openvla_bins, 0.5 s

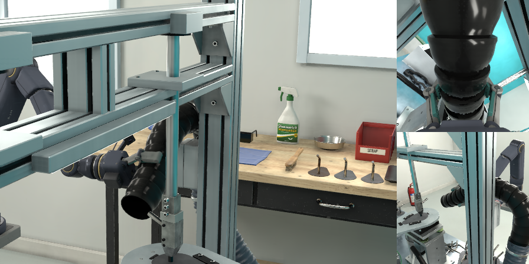R -79 84 1409, 93 2 -38, -26 -69 -67, 70. Camera 1660, 2 -97 -23

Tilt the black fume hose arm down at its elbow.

140 134 131 135 109 122 171
